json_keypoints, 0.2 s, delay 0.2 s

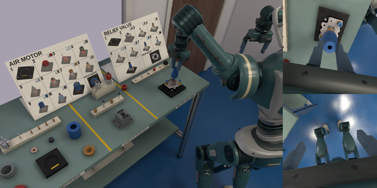R 351 -26 242, 0 0 -100, 0 -100 0, 110. L 343 375 156, 0 0 -100, -80 -59 0, 27. Base. Camera -625 709 920, 71 -12 -70, -11 -99 5
{"right": {"points": [351.4, -26.4, 362.2, 351.4, 38.6, 242.3, 351.3, -91.4, 242.2]}, "left": {"points": [342.2, 375.4, 276.4, 323.6, 361.1, 156.3, 361.5, 389.2, 156.4]}, "base": [0.0, 0.0, 0.000]}

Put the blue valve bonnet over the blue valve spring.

{"right": {"points": [351.5, -26.6, 362.2, 351.5, 38.5, 242.3, 351.4, -91.5, 242.2]}, "left": {"points": [342.9, 374.2, 257.3, 335.5, 367.4, 137.3, 349.0, 382.1, 137.3]}, "base": [-0.1, 0.2, 0.000]}
